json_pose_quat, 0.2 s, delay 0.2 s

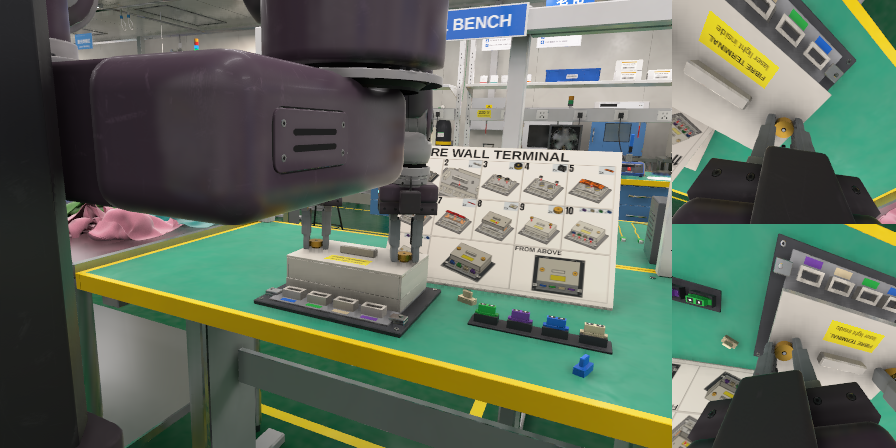R 490 -90 91, 1 0 -100, -45 89 0, 25. L 491 87 88, -1 0 -100, -45 89 0, 25. Base. Camera -259 -345 308, 87 45 -21, 46 -89 2
{"right": {"position": [0.490, -0.090, 0.091], "rotation": [0.004, -0.229, 0.973, 0.001], "gripper": 0.025}, "left": {"position": [0.491, 0.087, 0.088], "rotation": [0.005, 0.232, -0.973, 0.000], "gripper": 0.025}, "base": [0.000, 0.000, 0.000]}

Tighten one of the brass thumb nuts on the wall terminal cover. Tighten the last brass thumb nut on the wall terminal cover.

{"right": {"position": [0.488, -0.090, 0.090], "rotation": [0.003, -0.373, 0.928, 0.001], "gripper": 0.040}, "left": {"position": [0.490, 0.087, 0.087], "rotation": [0.006, 0.375, -0.927, 0.001], "gripper": 0.040}}
